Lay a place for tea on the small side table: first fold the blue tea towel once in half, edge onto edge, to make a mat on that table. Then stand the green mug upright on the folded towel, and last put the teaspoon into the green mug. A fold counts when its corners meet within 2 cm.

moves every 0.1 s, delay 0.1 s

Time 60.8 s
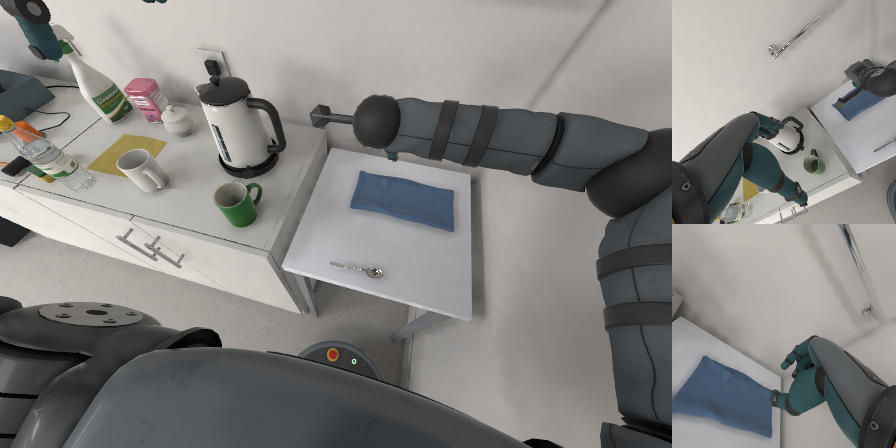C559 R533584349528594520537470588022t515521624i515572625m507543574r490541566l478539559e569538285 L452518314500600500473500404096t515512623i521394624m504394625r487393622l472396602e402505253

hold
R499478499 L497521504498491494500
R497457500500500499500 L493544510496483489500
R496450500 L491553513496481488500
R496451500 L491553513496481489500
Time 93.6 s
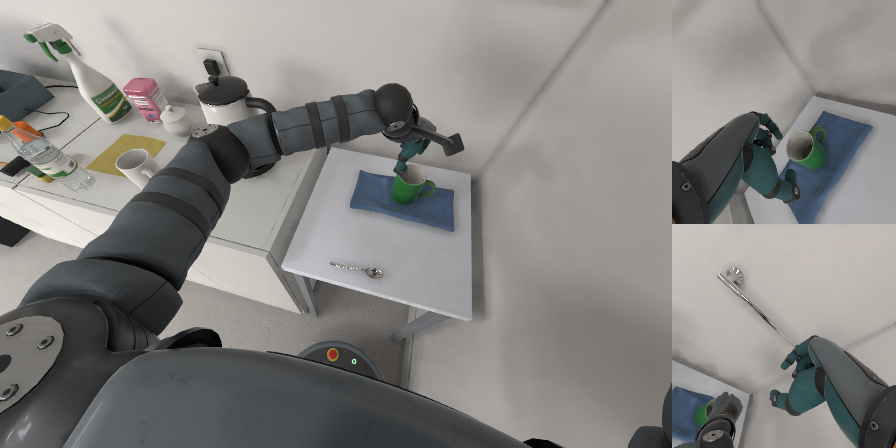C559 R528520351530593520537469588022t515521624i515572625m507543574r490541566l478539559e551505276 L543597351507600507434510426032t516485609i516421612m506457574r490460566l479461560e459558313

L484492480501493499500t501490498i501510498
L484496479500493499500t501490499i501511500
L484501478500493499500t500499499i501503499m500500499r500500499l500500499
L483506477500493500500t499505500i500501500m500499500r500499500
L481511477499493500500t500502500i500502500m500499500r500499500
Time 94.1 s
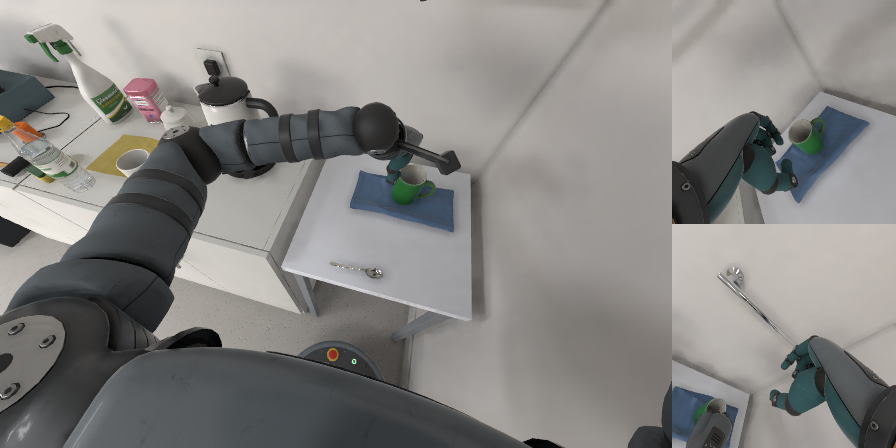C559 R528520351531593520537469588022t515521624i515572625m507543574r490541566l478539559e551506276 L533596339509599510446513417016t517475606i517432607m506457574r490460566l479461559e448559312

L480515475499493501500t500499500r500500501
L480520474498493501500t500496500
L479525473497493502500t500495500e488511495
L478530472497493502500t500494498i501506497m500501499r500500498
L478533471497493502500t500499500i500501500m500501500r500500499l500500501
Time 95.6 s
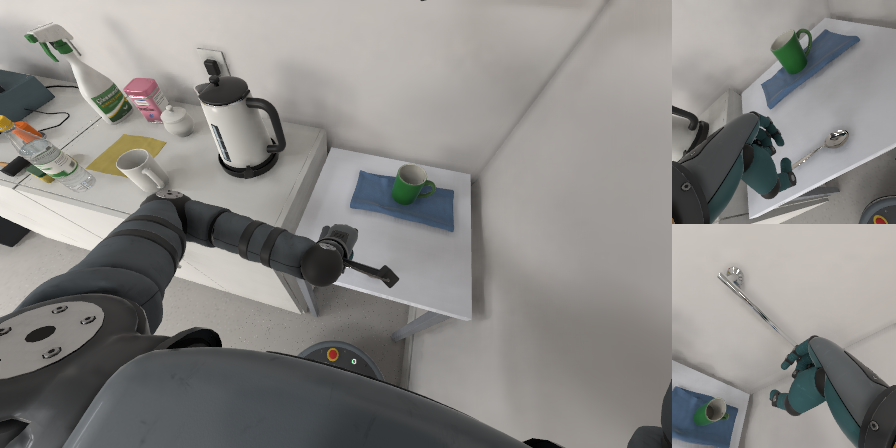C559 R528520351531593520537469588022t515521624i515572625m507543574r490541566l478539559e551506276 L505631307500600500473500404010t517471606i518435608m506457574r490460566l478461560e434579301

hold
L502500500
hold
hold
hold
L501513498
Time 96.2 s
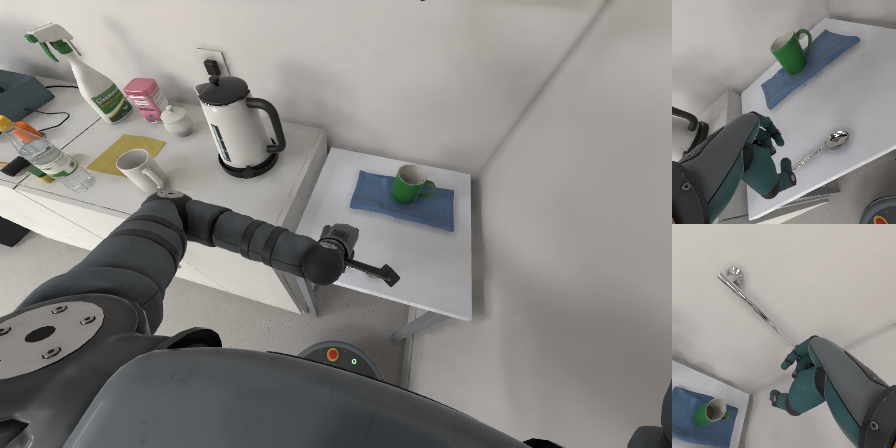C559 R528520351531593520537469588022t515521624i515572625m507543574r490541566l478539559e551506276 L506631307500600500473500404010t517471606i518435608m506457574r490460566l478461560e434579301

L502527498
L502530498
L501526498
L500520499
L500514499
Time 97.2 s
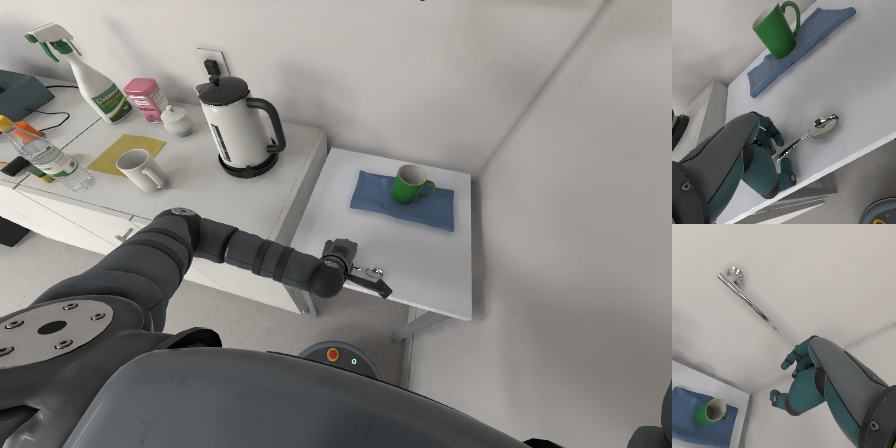C559 R528520351531593520537469588022t515521624i515572625m507543574r490541566l478539559e552506276 L506648307500600500473500404010t517471606i518436607m506457574r490460566l478461560e435585297

Lt501497500i500502500
Lt500495500i500504500
hold
Lt500497500i500504501
Li500504501
Lt500499500i500504500
Lt500498500i500505500
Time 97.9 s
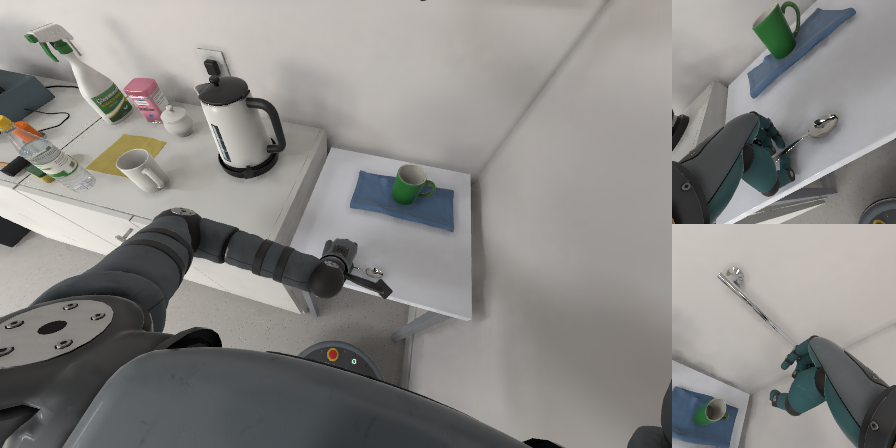C559 R528520351531593520537469588022t515521624i515572625m507543574r490541566l478539559e551506276 L507648307500600500473501404002t517466606i518440608m506457574r490460566l478461560e435585297

Lt500497500i500505500
Li500504500
Lt500502500i500500501
Lt500499498i500502498m500500499l501500499
Lt501496497i501505497m500500497r500500497l501500497
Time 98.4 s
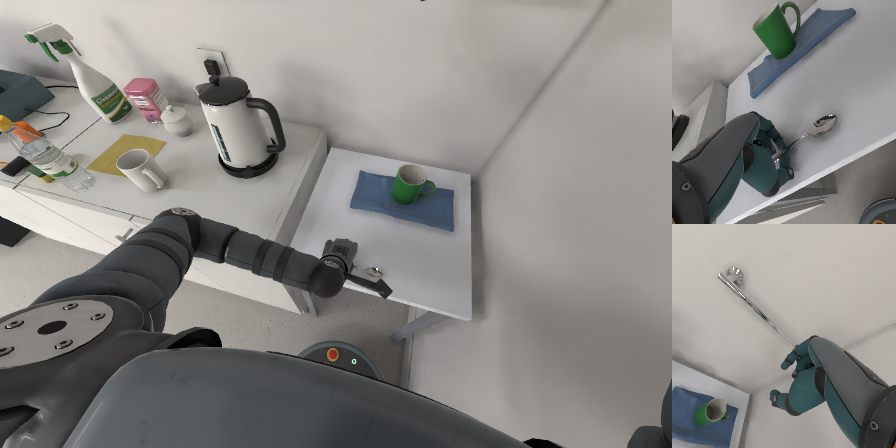C559 R528520351531593520537469588022t515521624i515572625m507543574r490541566l478539559e551506276 L507648307500600500473501404000t517464607i519444608m506457574r490460566l478461560e435585297

Lt501493496i501507496
Lm500500497r500500497
L500500499t501494498m500500497r500500497l501500497
L500496499m500500497
L500492499m500500497r500500497
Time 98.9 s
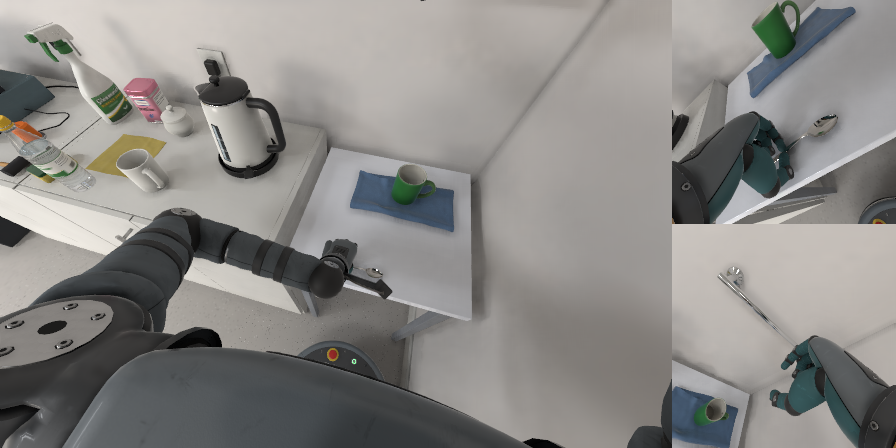C559 R528520351531593520537469588022t515521624i515572625m507543574r490541566l478539559e551506276 L506648307500600500473500404000t518463605i519446606m506457570r490460562l479461557e435585297

L500491500t500494497i501506498m500500497r500500497l500500498
L501489500t500495498i501505498m500500497l500500498
L501484499t500498499i500503499r500499498l500499498
L501481499t500499500m500499499r499498500l500499500
L500487499
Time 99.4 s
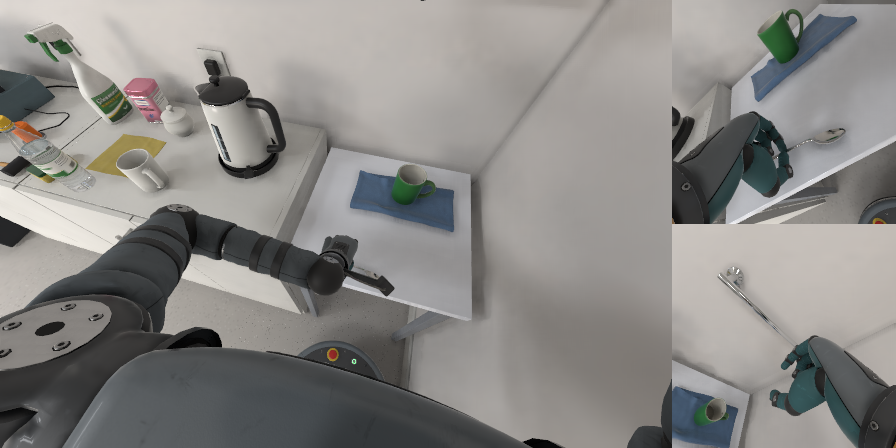C559 R528520351531593520537469588022t515521624i515572625m507543574r490541566l478539559e551506276 L506642307500600500473500404000t517462605i519446607m506457566r491460558l479461553e434583298

Lt501498500i501503498m500500502r499499502l500500501
Ll500500501
Lr500500501
L503498501500501501500t500498500i500504498
L511486510502504505500
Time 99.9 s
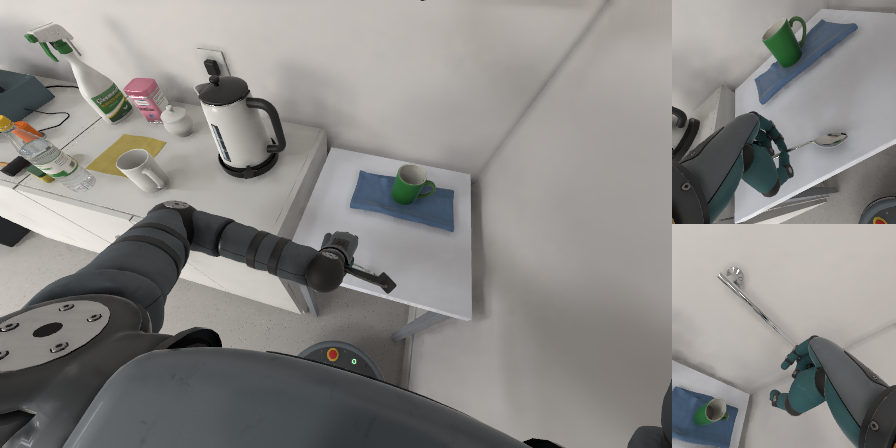C559 R528520351531593520537469588022t515521624i515572625m507543574r490541566l478539559e551506276 L506639307500600500472500404000t518462605i519446608m506457567r490459560l478460554e435582299

L519473521505507510500e527484520
L523467525506509512500e533478522
L524466526506510512500e533477518
L523466525507510512500e531476515
L522467525507510512500
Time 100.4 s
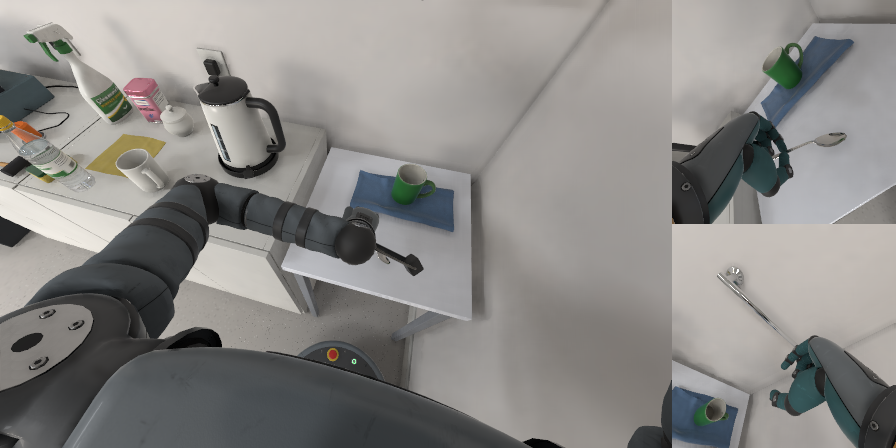C559 R528520351531593520537469588022t515521624i515572625m507543574r490541566l478539559e551506276 L515626318484598509460502408000t517462606i519447608m507457567r490459560l478460554e447574307

L523467526507510512500
L523468526507509512500
L522471525508510512500
L521474525509511511500
L521477525511511511500
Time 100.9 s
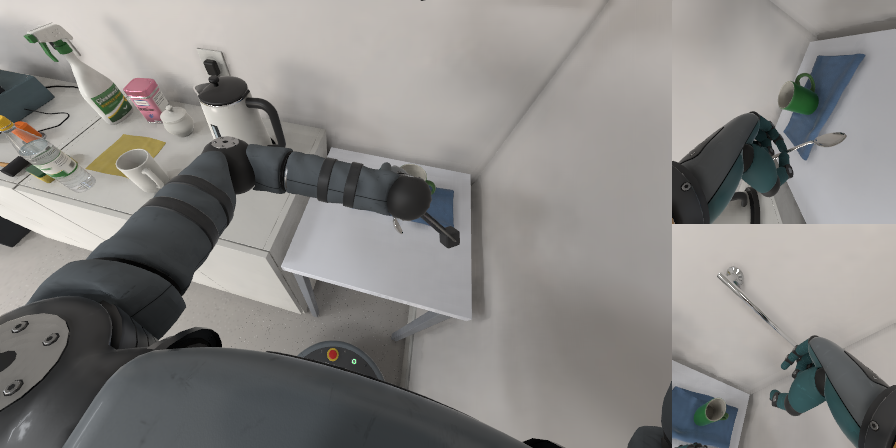C559 R528520351531593520537469588022t515521624i515572625m507543574r490541566l478539559e551506276 L526609333465590526443502418000t517462606i519447608m507457567r490459560l478460554e463561312

L521480525513512512500
L520485525514513512500e521483498
L520488525515513512500
L519491525516514512500
L519493525517515512500
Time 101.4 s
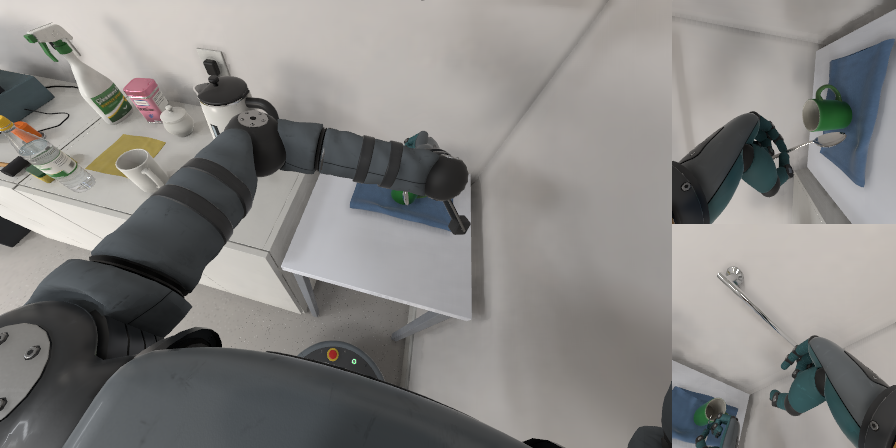C559 R528520351531593520537469588022t515521624i515572625m507543574r490541566l478539559e551506276 L539597351455568558424504436000t517462606i519447608m507457567r490459560l478460554e476551311

L518494526518515512500
L518494526518515512500
L517494526517515511500e507512496
L516495524516514511500e504518496
L509499515510509507500e502513497
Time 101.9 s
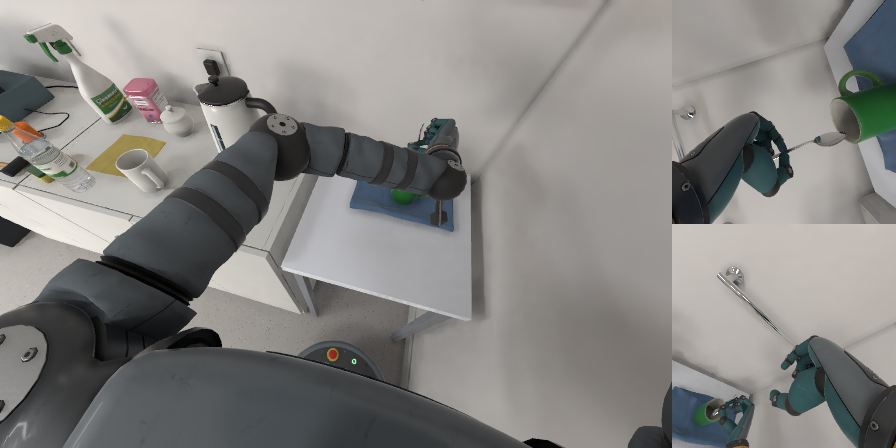C559 R528520351531593520537469588022t515521624i515572625m507543574r490541566l478539559e551506276 L548593365461538584410502457000t517462606i519447608m507457567r490459560l478460554e481553309

L503500504504504502500
Li501505497m500500501
hold
hold
hold
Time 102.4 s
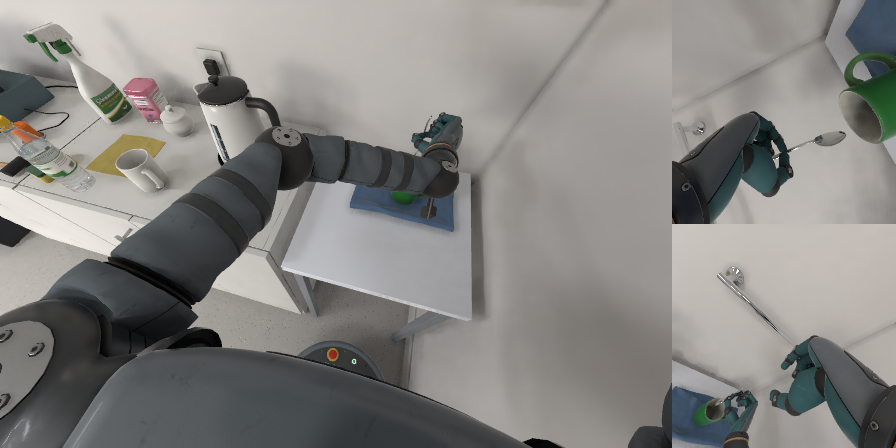C559 R528520351530593520537469588022t515521624i515572625m507543574r490541566l478539559e551505276 L551592369466527590406500465000t517462606i519447608m507457568r490459560l478460554e482555308

L498501499
hold
hold
hold
L501509498e503512496
L504519498e506522492
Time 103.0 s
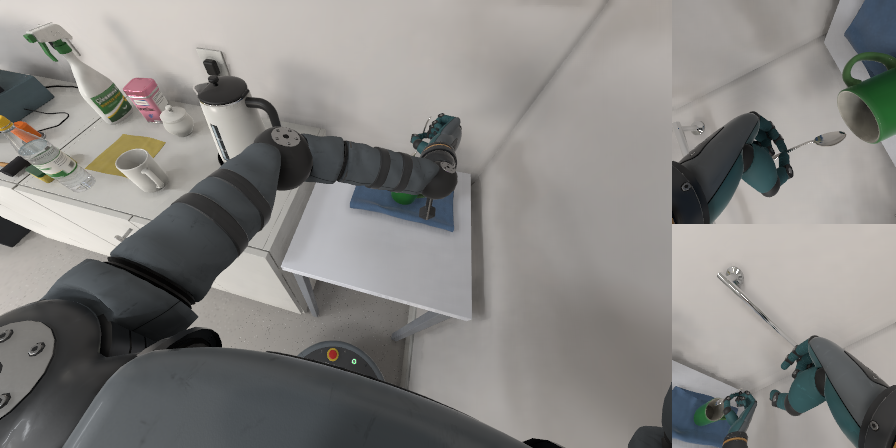C559 R528520351530593520537469588022t515521624i515572625m507543574r490541566l478539559e551505276 L551592369466527590406500465000t517462606i519447608m507457568r490459560l478460554e481555308

L504524497e507525490
L503524496e506525489
L501524495e505523489
L501524495e505522488
L500523496e505520488
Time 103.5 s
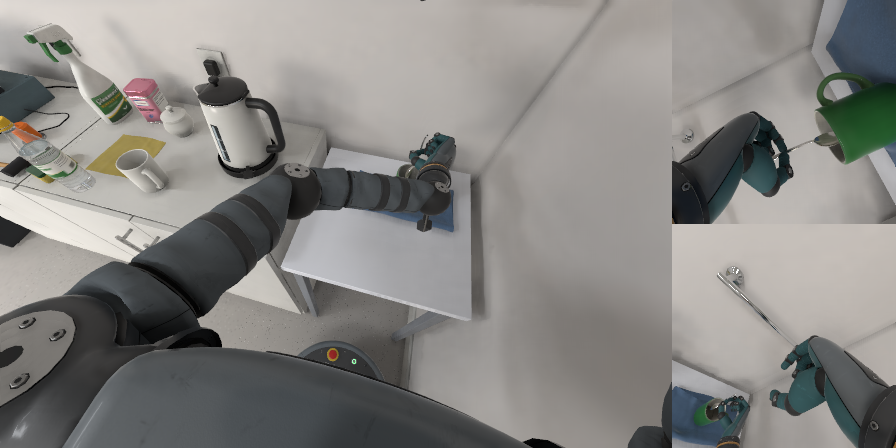C559 R528520351530593520537469588022t515521624i515572625m507543574r490541566l478539559e551506276 L552605368466528590406500465000t517462606i519447608m507457568r490459560l478460554e484568303

L500521496e505517488
L500515497e505513490
L499511498e504509492
L499509499e504507493
L500508499e504506493
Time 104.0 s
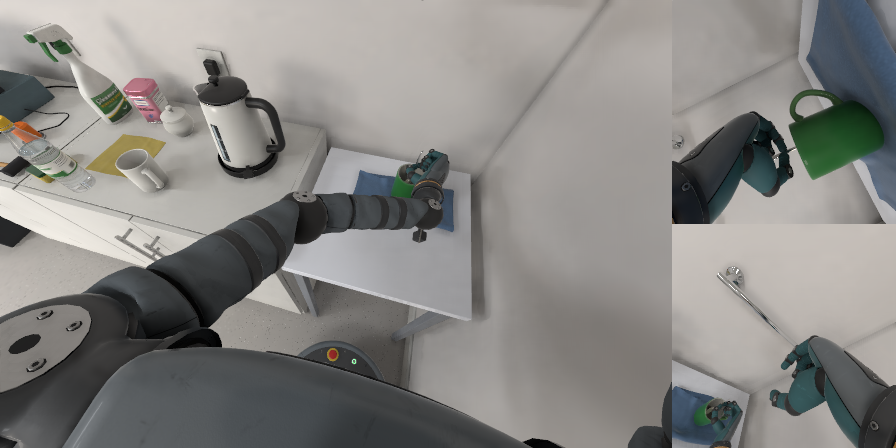C559 R528520351530593520537469588022t515521624i515572625m507543574r490541566l478539559e551506276 L553615367466527590406500465000t517462606i519447608m507457568r490459560l478460554e486576298

L499505498e503504495
hold
hold
hold
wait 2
L499498499
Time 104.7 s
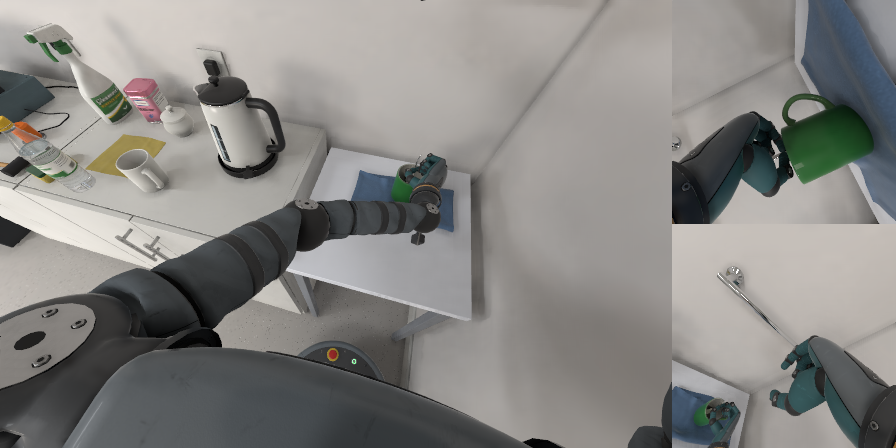C559 R528520351530593520537469588022t515521624i515572625m507543574r490541566l478539559e551506276 L553618367466527590406500465000t517462606i519447608m507457568r490459560l478460554e487578297

hold
hold
hold
Lt500499500i500503498
Lt499500500i500501500
Lt500501500i500499500
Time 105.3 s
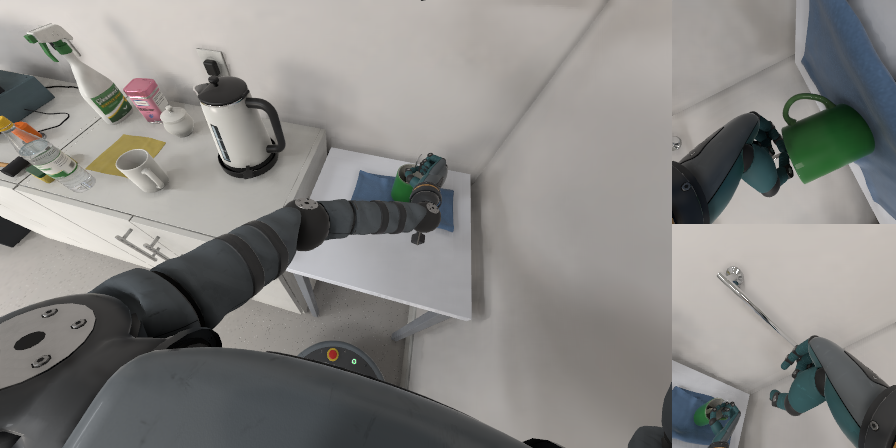C559 R528520351530593520537469588022t515521624i515572625m507543574r490541566l478539559e551506276 L553618367466527590406500465000t517462606i519447608m507457568r490459560l478460554e487578297

Lt500502500i500498500
Lt501503500i500497500
Lt500503500i499497500
Lt500508500i499490499m500500502r500500502l500500502
Lt500509501i499489499l501501503
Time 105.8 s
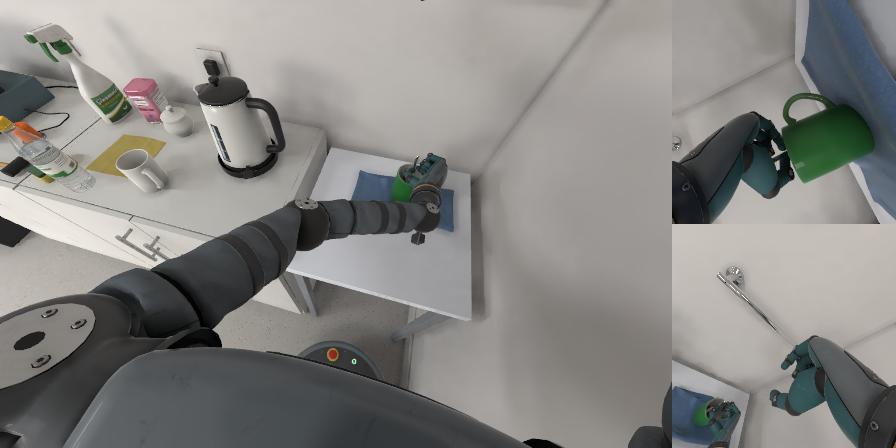C559 R528520351530593520537469588022t515521624i515572625m507543574r490541566l478539559e551506276 L553618367466527590406500465001t518465606i518443608m507457568r490459560l478460554e487578297

Lt500507501m500499503l501502503
Lt500503500m500500504r500500502l501501503
Lr500500502l500500502
Lr500500502
Lm500500501r500500502l500500501
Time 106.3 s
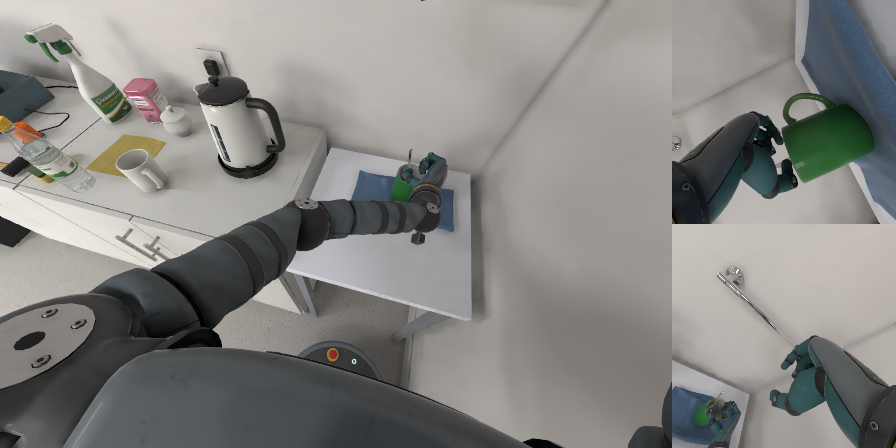C559 R528520351530593520537469588022t515521624i515572625m507543574r490541566l478539559e551506276 L553618367466527590406500465014t518473606i518433607m507457573r490459564l478461559e487578297

hold
Lr500501501
Lr500501501
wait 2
L499495499
L499488499
L499481499
L499475499
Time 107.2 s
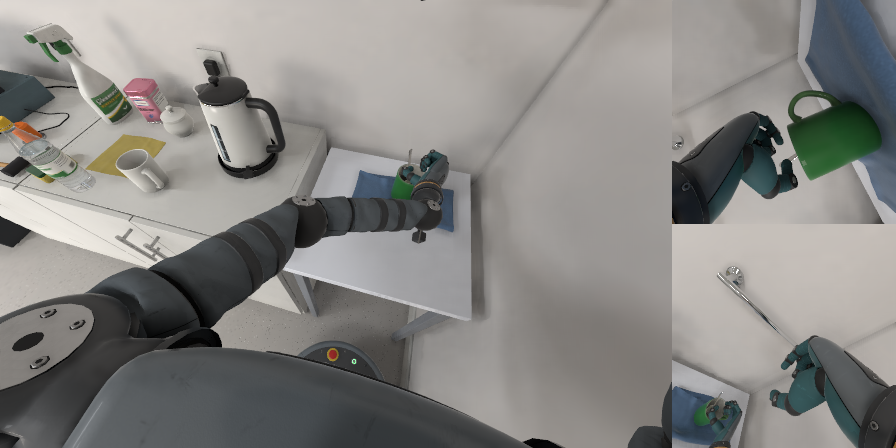C559 R528520351530593520537469588022t515521624i515572625m507543574r490541566l478539559e551506276 L553615367466527590406500465014t518473606i518433607m507457574r490460566l478461559e486577298

L499472498
L499471497
L501472493
L505475485500500500500
L508478477
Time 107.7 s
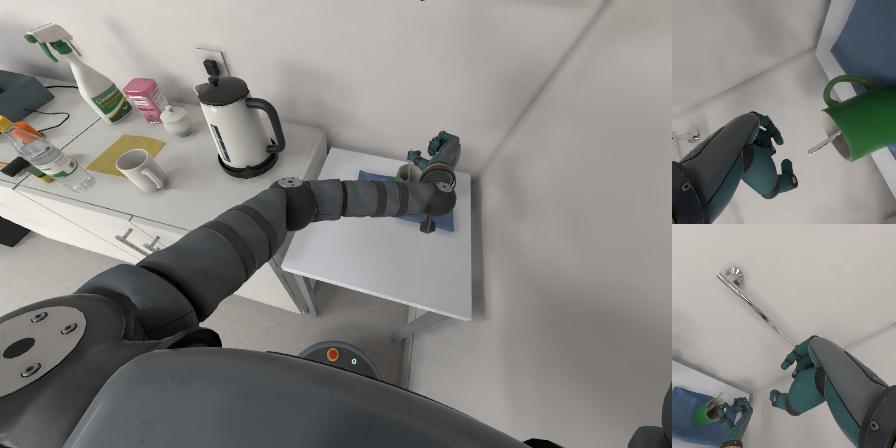C559 R528520351530593520537469588022t515521624i515572625m507543574r490541566l478539559e551506276 L554599364467528590406500465014t518473606i518433607m507457574r490460566l478461559e482572303

L510479472
L508484477e508494499
L504493488
L500499497
hold
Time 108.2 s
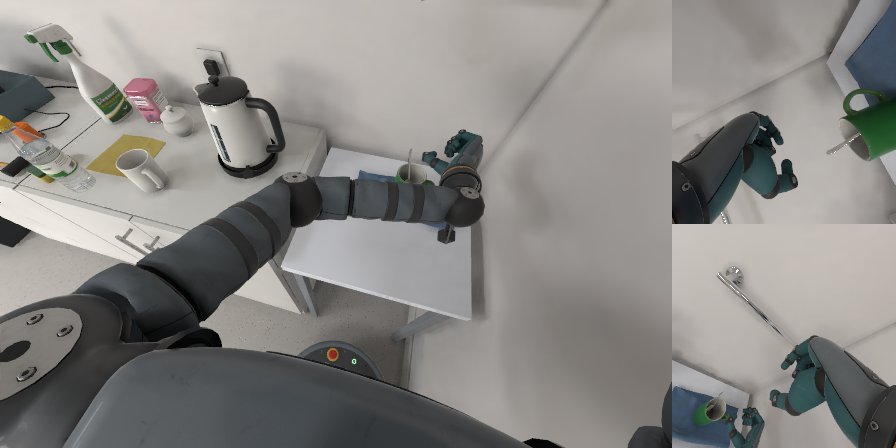C559 R528520351530593520537469588022t515521624i515572625m507543574r490541566l478539559e551506276 L557592356467528590406500465014t518473606i518433607m507457574r490460566l478461559e484570303

hold
hold
hold
hold
hold
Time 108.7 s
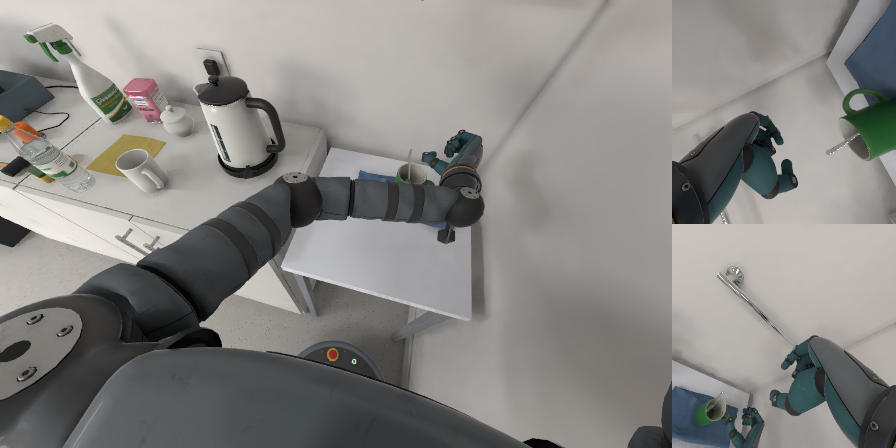C559 R528520351530593520537469588022t515521624i515572625m507543574r490541566l478539559e551506276 L557593356466528590406500465014t518473606i518433607m507457574r490460566l478461559e484570302

hold
hold
hold
hold
hold
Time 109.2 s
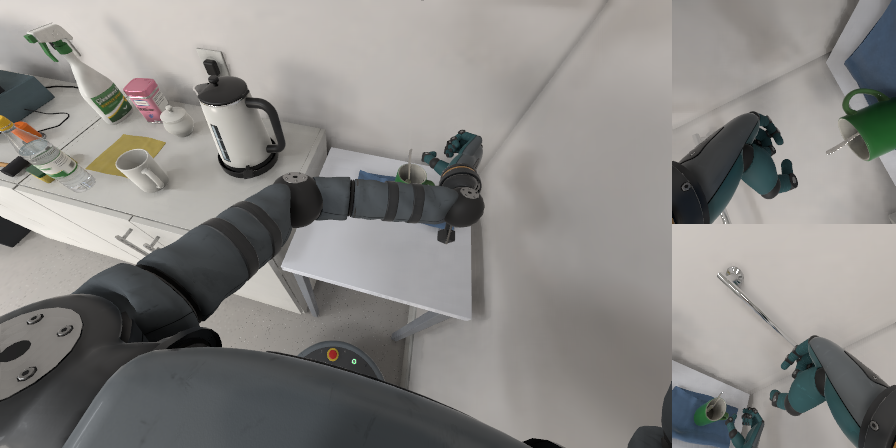C559 R528520351530593520537469588022t515521624i515572625m507543574r490541566l478539559e551506276 L557593356466528590406500465014t518473606i518433607m507457574r490460566l478461559e484570302

done
